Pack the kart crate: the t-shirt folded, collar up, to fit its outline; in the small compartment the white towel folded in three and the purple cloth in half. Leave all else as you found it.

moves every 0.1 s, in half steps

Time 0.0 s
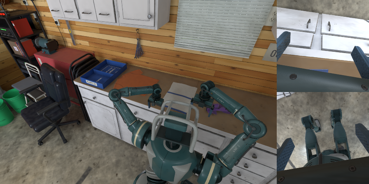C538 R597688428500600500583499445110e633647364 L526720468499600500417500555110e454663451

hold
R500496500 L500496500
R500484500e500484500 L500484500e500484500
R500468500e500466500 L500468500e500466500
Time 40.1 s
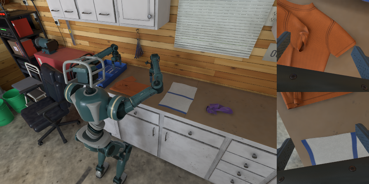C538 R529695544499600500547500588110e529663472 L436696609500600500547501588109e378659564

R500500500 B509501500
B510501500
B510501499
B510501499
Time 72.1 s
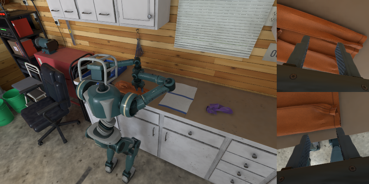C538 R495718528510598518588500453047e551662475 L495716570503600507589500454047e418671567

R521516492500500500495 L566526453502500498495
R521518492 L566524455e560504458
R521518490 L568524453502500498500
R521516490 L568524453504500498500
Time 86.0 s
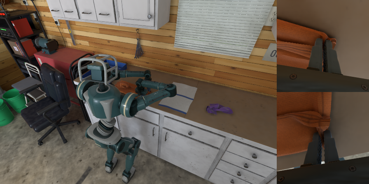C538 R500740529508598516586501449007e554674475 L517741556505599509587500450004e438684553

R487468507 L485470510
R485464510502500502500 L485466510
R481464512 L483464512498500502500
R479462512500500502500 L479462512
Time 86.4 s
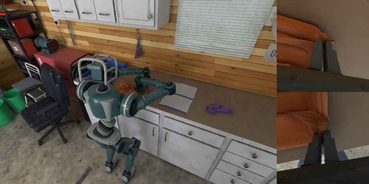C538 R497733531507598517586503449007e553671478 L514733559504600509587501450004e436680555

R479462514500500504500 L477462512500500502500
R475460515 L477460514
R473460515502500502500 L475458515500502502500
R472458517502500504500e482470518 L472458517
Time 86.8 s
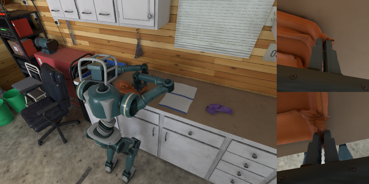C538 R492724534505598517586505449007e550667482 L508725562503600509586502450004e431676559

R472458517e480472520 L472458519500500502500
R470458519500498504500 L470460519
R466460522502498504500 L468460519500500502500e471474515
R464462522 L464462522500500502500e471472515
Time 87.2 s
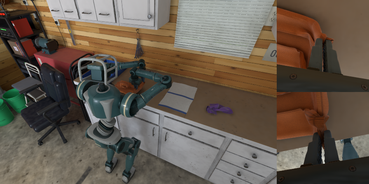C538 R485715539502598518586507450007e546662486 L502716566502600509586503450004e426671562

R464464522502500502500 L462464522500500504500
R462466524502500504500 L462468522
R460470524 L462468524500500502500
R458474524500500504500 L458472526500500502500
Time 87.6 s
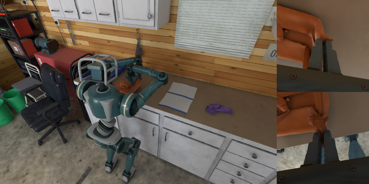C538 R477708544501598520586509450007e539658493 L494708571500600510586505450004e419667565

R456476527502498504500 L456474527500500502500
R457478529502498504500 L456478527
R456482527502500504500 L456484527500502504500
R454488527502500504500 L454488527
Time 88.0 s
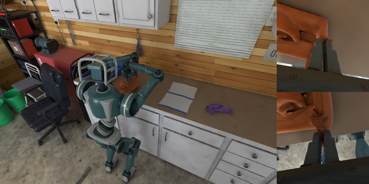C538 R467703550498598520586512450007e532655499 L484703577498600510586506450004e411665569

R454494527502500504500e464490526 L456492527500500502500e461492514
R455498529502500504500 L455498529500500502500
R457502529502500504500 L454502527
R457508529503500506500 L454508527500500504500
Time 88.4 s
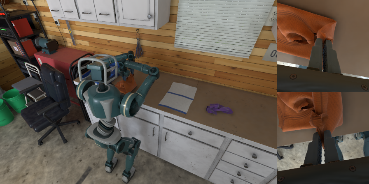C538 R458702556496598522586515451007e524654505 L474702583497599510586507449004e402665572

R454510527 L455512529
R456514527502498504500 L456516527
R456520527502498504500 L456518527500500502500
R458524524502500504500 L458522526
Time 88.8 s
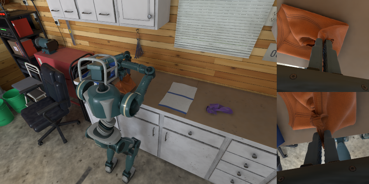C538 R448705561492597523586518452007e517657511 L465706589495599510586509449004e394667575

R460526524502500504500 L460526524500500504500e462508506
R462530524502500504500e470510517 L462530524
R464532524502500504500 L464532524
R464534522502500504500 L464536522500500502500
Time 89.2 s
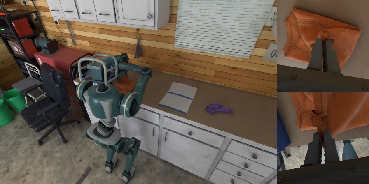C538 R440712567490597524585521452007e509659515 L456712594494599510586510449004e386670576

R466536520 L466536520
R468538519502498504500 L468536519502500502500
R470538519 L470536519502500502500
R474538517502500504500 L472538517500500502500
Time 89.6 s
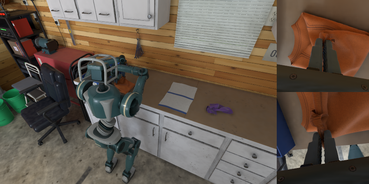C538 R433720571488596525585523453007e503665519 L449720598493599511585512449004e380674577

R476538517 L474540517
R475536515502500504500 L477538514500500502500
R477536512 L477536512
R481536512 L479534512500500502500
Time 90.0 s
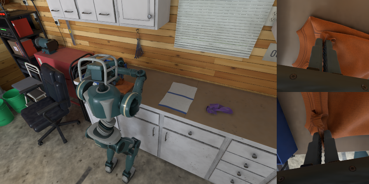C538 R427728574486596526585525453007e499670521 L444728601491599511585513449004e375678577

R481534512502500502500 L481534512
R483532510502500504500 L483532512e488506499
R485530510e486510503 L485530510500500502500
R487526507e486510503 L487526507
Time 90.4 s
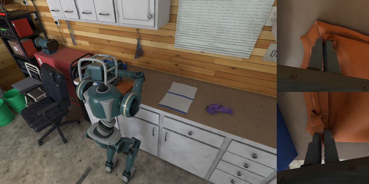C538 R424735576485595527584527453007e495674523 L440735604490599510585514449004e373680577

R489522507500498502500e490512503 L488524505
R494516505e496512502 L494516503
L498506502
R500500500
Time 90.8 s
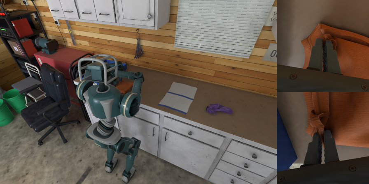C538 R422738577484595527585527454007e494676523 L439738604490599510585514449004e371682577

hold
R498502500500500500503 L500500500500500500510
R496502502 L496500502500500500505
R494500503500500500509 L494500503502500500509
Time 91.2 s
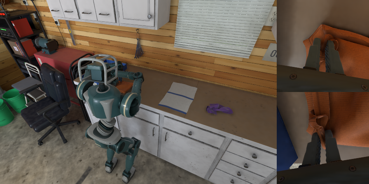C538 R422738578484595527585527454014e493676523 L438738605490599510585514449008e371682577

R494500503 L494498505
R492500503500500500511 L494498505500500500518
R492500505 L492500505
R492498505500500500503 L492500503500500500504
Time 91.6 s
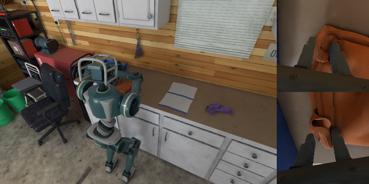C538 R420738578484595527585527454031e492676524 L437738606490599511585514449030e370682577

R492494505 L490494505
R488490505 L489488507
R486488505 L485486508
R488484505500500500505 L485484508500500500506
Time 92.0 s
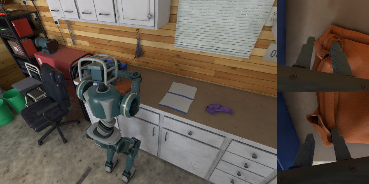C538 R418736579484595527585527454035e489676524 L434736607490599511585514449035e368681576

R496464500502498502500 L490466503498498496500
R505444493504494504504 L498444500497494492503
R509434489506492501500 L500434500497492492500
R513436487504492502505e525462489 L500436500497492492500
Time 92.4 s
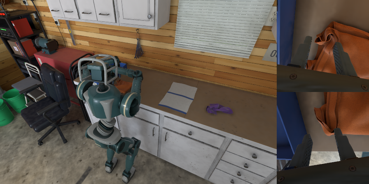C538 R419724578481594529586530459044e492671523 L433724607495599509588509453039e366678576

R534446474504488500500 L504454498497486492500
R558456462504484498505 L509472493497478494500
R572462456502484498500 L513480491498474496500
R572464454502482498505 L511480489498472496503
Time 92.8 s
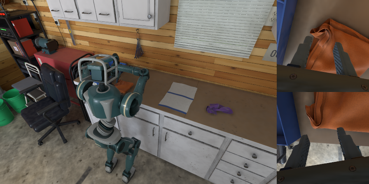C538 R431715570479593529590530469054e506665518 L435718606498600507595504468039e366675575

R572464454504482498500e577482464 L509482491497472494500
R572464454504482498506e574480458 L511482491499472494500
R572464454502482496500 L511482491500472496500
R572462454502482496505 L511480491498474496500
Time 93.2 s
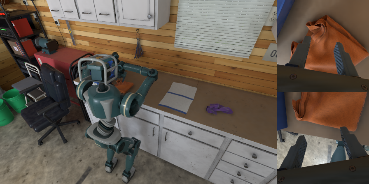C538 R447706560477593529594528483065e523661509 L437714604500600506599500489042e367674575

R572462454502482496500 L511480491497474494500
R570466455502482498500 L511482491497472494500e506486499
R559474466504482498500 L511490487498468496500
R548482479504482498505 L512498481498466496503
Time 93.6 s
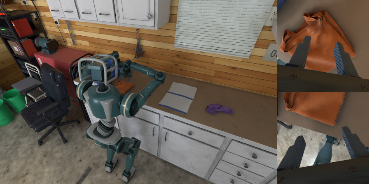C538 R460700552475592529596527496070e536661498 L440710601503600505599497511042e368672575

R541488486504484498500 L512502479497464494500
R539488488506484497503 L512502479497464494500
R539488486506482497500 L512502479498464496500
R541488486506482497500e527504465 L512502479498464496500
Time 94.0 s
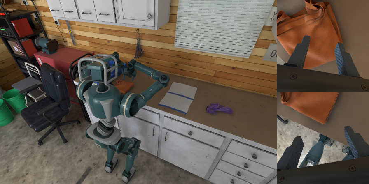C538 R469697549473592529596525510074e542664492 L442711597505600505592493538045e368672575

R541486486506484497500 L514502478498464496500
R539486484506484497505 L512500479497462494500
R539486484504482498500 L512500479497464494500e498492498
R539488486504482498500 L512502479498464496500
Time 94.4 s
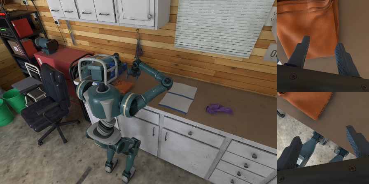C538 R477694545471591529594523524079e548665484 L445711592507600506578491562045e368672575

R539488486506484499500 L512502479500464496500
R541488486506484499505 L512502481499464494500
R541486486506482497500 L512502481497464494500
R539486486506482497500 L512502479498462496500
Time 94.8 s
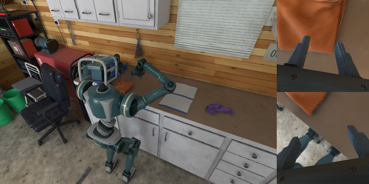C538 R486691542468590529591521537084e552668477 L448712587509599508558488581045e368671575

R539486486506484497500 L514502478498464496500
R541486484506484497505 L514500478497464494500
R539486486506484497500 L512502479497464494500
R539488486506482497503 L512502479498464496500
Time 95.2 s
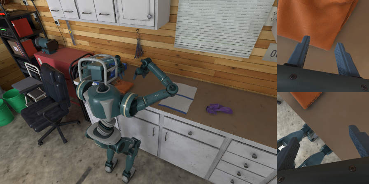C538 R494688539466589529586517549092e555671471 L451712583511599510533487594045e370671575

R539488486506482499500e511504469 L512502479498464496500e508490499
R541488484506484499500 L512500481498464496500
R539486484506484497500 L510500479497464494500
R539486486506482497505 L512502479497464494503
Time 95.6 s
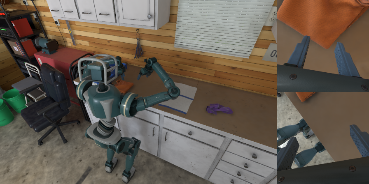C538 R503685535463588529579514560096e557672464 L453712578512599512506488599046e371669575

R539486486506482497500 L512502481498464496500
R541488484506484497500 L512502481498464496500
R539486484506484497500 L510502479500462496500
R539486484506482497505 L510502479500462496500
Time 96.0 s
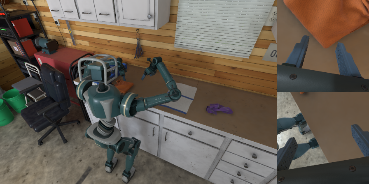C538 R512682532461588528570509570101e559674459 L456713574511598515478488597048e374668576

R539486486506482497500 L512502479497464494500
R539488486506484497503 L512500481497464494500e514490499
R539488486506484497500 L512500479498464496500e516488498
R541486484506482499500 L512502479498464496500e518490498
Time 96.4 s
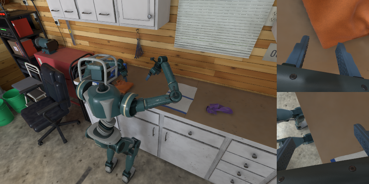C538 R520679529458587526561505579105e559675456 L458713569511598517452491587048e378666575

R541486484506482499500 L510502479497464494500e516494498
R539488484506484497505 L510502479497464494500e516492498
R539488484506484497500 L512502479498464496500
R537488486506484497500 L512502481498466496500
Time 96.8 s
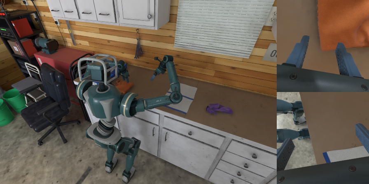C538 R529676525456586525550501587110e559675454 L461713565510598518430494571048e382665575

R523492492 L507500489500478496500
L502500496
L498500500500500500500
R500500500500500500500 L500500500
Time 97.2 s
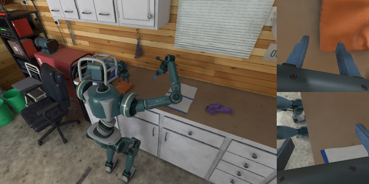C538 R531676525456586524548500588110e559675453 L461713564510598519425494566048e383664575

hold
R498502500500500500497 L500500500500502500500
R490506503498506500500 L503500506500514504500
R481512506496514500497 L507502511501528508500
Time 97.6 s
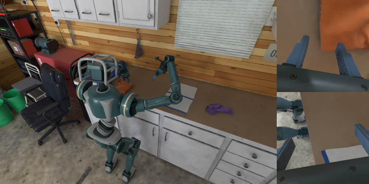C538 R529676525457587525550501586104e560675453 L461713565509598519431493572048e383664575

R477516508494516503500 L510502515501536510500
R477516506494516503497 L508502515503536510500
R475514507494516503500 L508502515503536510500
R475514507496516502497e499494494 L508502515503534510500
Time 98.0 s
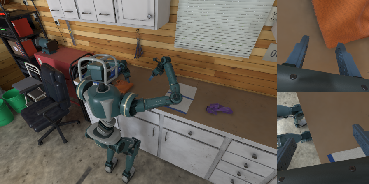C538 R524680527458587526561505579098e560676453 L463714568506598518453487587048e386666575

R475514507496516502500 L508502515503534510500
R476514504496516502496 L508502515503536510500e512498499
R475514507494516503500 L508500515501536510500e512498499
R475514507494516503497 L510500515501534510500e512500499
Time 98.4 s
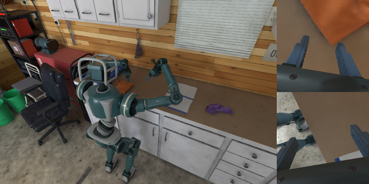C538 R518683528460587528570509571091e560675452 L465714571503598517479484596048e388666575

R477514506496516502500 L509502513503534510500e512500499
R477514506496516502497 L508502515503536510497e512500499
R476514504494514503500 L508502515503536510500e510502499
R475514507494514503497 L508504515503534510500e512502499
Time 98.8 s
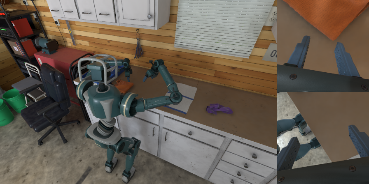C538 R513686529462588530577512562085e560675453 L467714574500598518507482598045e391666575

R475514507496516502500 L508502515503534510500e512502499
R477514506496516502497 L508500515501534508500e512496497
R477516506494516503500 L510502515501536508500e512496497
R477516506494516501497 L510502515503536510500e514502499
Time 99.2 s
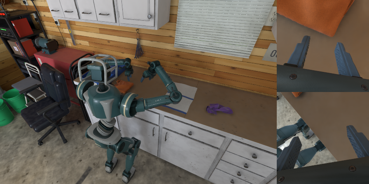C538 R508690531465588531584516552079e559675455 L469715578498598519533483593045e394666574

R474514505496516500500 L508502515503536510500e514502499
R474514505496516502497 L508500515503534510500
R477514506494516503500 L508500515503534510500
R477514506494516503496 L510502517503536510500
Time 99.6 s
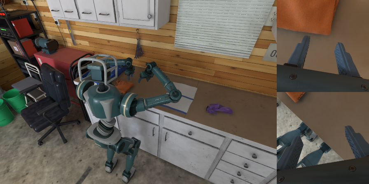C538 R502693532467589532590518540072e559674457 L470715581496598522558485580045e397666574

R475514507496516502500 L508504517503536510500
R476514504496516502497 L508502515503534510500
R476514504494516503500 L508500515501534508500
R477516506494516503497 L510502515501536508500
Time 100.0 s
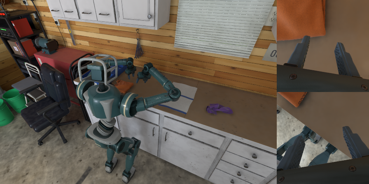C538 R497696533470590532594521528066e558674461 L472715585495597523578489562045e399666573

R475516507496514502500 L510502515503536510500
R473516507496516502496 L507502513503534510497
R465524512496518502500 L505506506501534512500
R458532520496520502497 L504510498501534514500e512494495
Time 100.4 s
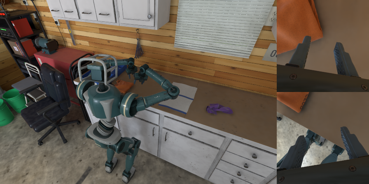C538 R490700535473590534596523515059e557673466 L474717586493596526592497539042e401667573

R452536523498522502500 L503512494499534514500
R452536521498522502496 L501512492499532512500
R452534521498522502500 L501514492499532514500
R452536523498522504497 L501514492499534514500
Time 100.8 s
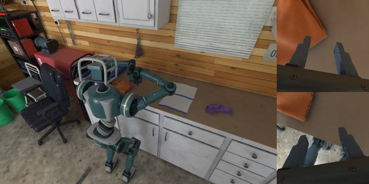C538 R480708540477590536597525499052e553672477 L474719585489595528599507515042e404667572

R452536523498522504500 L501512492499534514500
R452536521498522502496 L501512492501532514500
R450536523498522502500e465494556 L501514492501532514500
R452536523498522504496 L501514492499534514500
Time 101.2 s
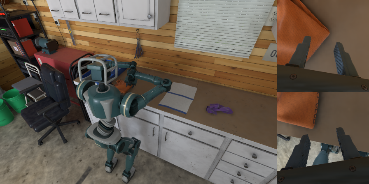C538 R469716545481590538595527482044e547672489 L474722583486594531598518491042e406668571

R452534521498522504500 L503512494499534514500
R452536519498520502497 L503512494499532514500
R452536521498520502500 L501514492499532514500e510494495
R456534521498520502500 L501512492499530512500e506498497
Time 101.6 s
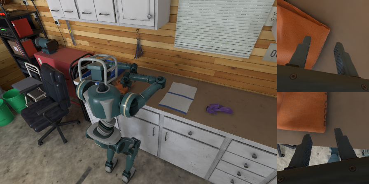C538 R459724550485591540590529467041e538674500 L475725582484593534590528467042e408668571

R473520513500514502500 L502506496499520508500e506498497
R490506503
hold
R500498500
hold
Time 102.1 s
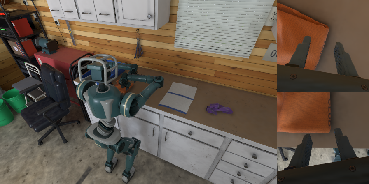C538 R456726551487590540588529464041e534675504 L475725581483592534587530461042e409668570

hold
R499512506 L496512504
R497526512 L493526509
R495532515 L491534511
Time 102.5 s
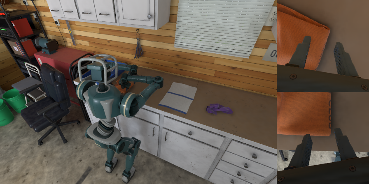C538 R456729553487591540588529464041e534676505 L474729582483592534587530462042e408669571

R495532515 L493532511502500498500
R493530515 L493532511
R495530515 L491532511
R495530515 L493532511
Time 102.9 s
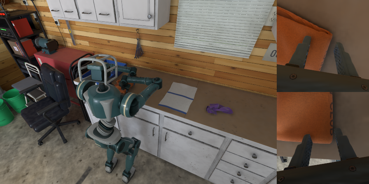C538 R455736556487591540589529464041e532680507 L472736585484592535587530462042e406673572

R495528515 L493528511
R497518508 L495518507
hold
hold
hold
